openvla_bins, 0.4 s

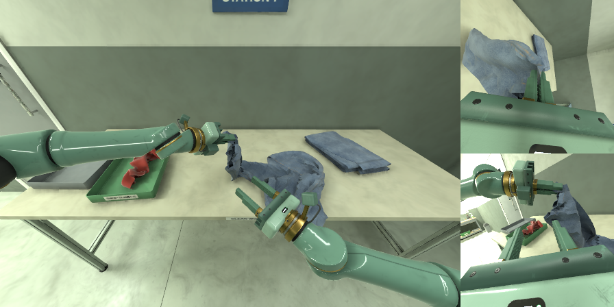R 49 91 419, -68 -52 51, 72 -38 57, 55. L 0 -49 513, 72 -9 69, 59 -45 -67, 3. Base. Head 0 37. Camera 1394, 0 -80 -60

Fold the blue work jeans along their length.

120 124 131 114 160 138 128 128 128 128 128 128 128 5 128 128 128 128 128
